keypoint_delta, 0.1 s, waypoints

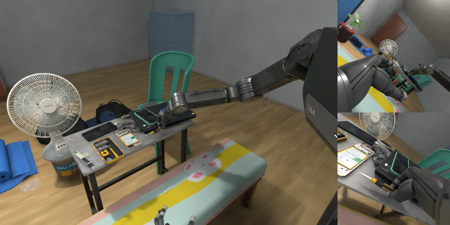R -38 566 827, -12 99 -8, -51 0 86, 2, tips 13 29 104, 15 50 106, 5 37 53, -8 34 48, -18 34 44. L 23 540 358, 32 -4 95, 95 3 -32, 70, tips 13 3 105, 20 -78 106, 5 -81 105, -8 -34 56, -18 -32 50. Camera 602, 0 50 87, 100 0 0

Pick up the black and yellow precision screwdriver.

R510430446467494493470493485t502515495i501485494m500500499r500500500l500500500 L502457525446558518509530490t500484500i500515500m500516500r500500500l500500500
